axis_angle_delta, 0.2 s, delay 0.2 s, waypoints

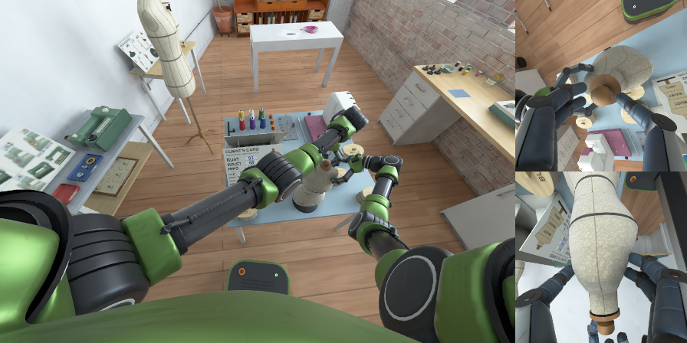R 588 -317 354, -17 80 -57, -98 -20 0, 72, tips 0 -46 145, 12 45 147, -12 40 147. L 580 -264 454, -10 -28 -96, 30 91 -29, 42, tips 0 30 146, 12 -28 147, -12 -29 147. Base. Camera 104 2 1096, 52 5 -85, 9 -100 0

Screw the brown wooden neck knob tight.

right position: 0.1 0.0 -0.1; rotation: -0.05 -1.00 -0.02 0.1; gripper: 5.7; thumb: 0.0 0.9 -0.1; index: 0.0 -0.9 0.0; middle: 0.0 -0.7 -0.1
left position: -0.2 0.0 0.0; rotation: 0.01 -0.01 1.00 64.0; gripper: 4.2; thumb: 0.0 0.0 0.0; index: 0.0 0.0 0.0; middle: 0.0 0.0 0.0
base: 0.0 0.0 0.0
